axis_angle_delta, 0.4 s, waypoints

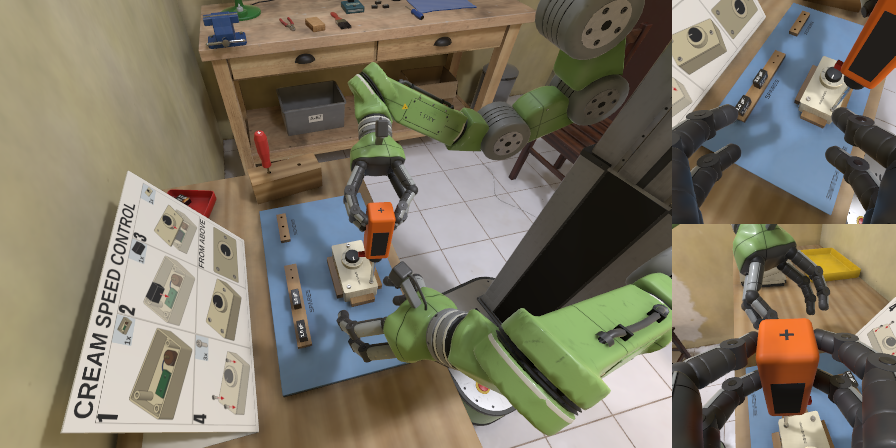R 504 -94 245, 36 84 -40, 92 -39 2, 35, tips 18 -23 145, 18 27 147, -18 27 146, -18 -23 145. L 573 18 190, 18 -68 -71, -97 -25 0, 74, tips 18 45 146, 18 -45 146, -18 -45 146, -18 45 146. Base. Camera 709 200 655, -25 -59 -77, -91 41 -2

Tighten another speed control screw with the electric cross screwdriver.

right position: 0.0 0.0 -0.9; rotation: -0.34 0.77 0.55 1.0; gripper: 2.0; thumb: 0.0 3.4 -1.7; index: 0.0 -5.2 -3.1; middle: 0.0 -5.1 -3.0; ring: 0.0 4.7 -2.8
left position: 0.2 -0.1 0.0; rotation: 0.09 -0.93 0.35 0.1; gripper: 7.4; thumb: 0.0 0.0 0.0; index: 0.0 0.0 0.0; middle: 0.0 0.0 0.0; ring: 0.0 0.0 0.0
base: 0.0 0.0 0.0
